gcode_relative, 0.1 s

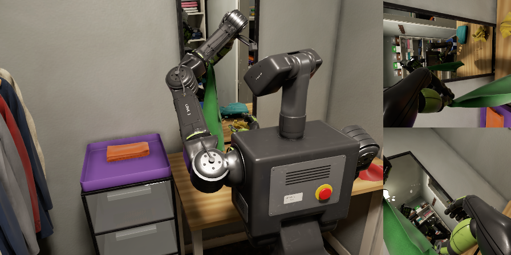R 466 -20 1108, 93 35 12, 28 -87 40, 59, tips 15 10 125, 21 84 126, 4 84 125, -13 85 122, -28 86 109. L 557 53 1347, 35 57 -74, -83 55 3, 0, tips 12 -47 123, 21 -52 126, 1 -50 127, -12 -47 122, -28 -49 110. Base. Camera -603 381 1580, 90 -17 -40, -21 -98 -6

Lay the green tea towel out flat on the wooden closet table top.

T1 G91 G1 X-0.3 Y0.7 Z-0.2 A0.0 B0.0 C0.0 S58.4
T1 M100 (thumb) 0.0 1.9 0.0
T1 M100 (index) 0.0 -1.1 -0.5
T1 M100 (middle) 0.0 -2.2 0.0
T1 M100 (ring) 0.0 -2.1 0.0
T1 M100 (little) 0.0 -1.5 0.0
T2 G91 G1 X0.0 Y0.0 Z0.0 A0.0 B0.0 C0.2 S0.0
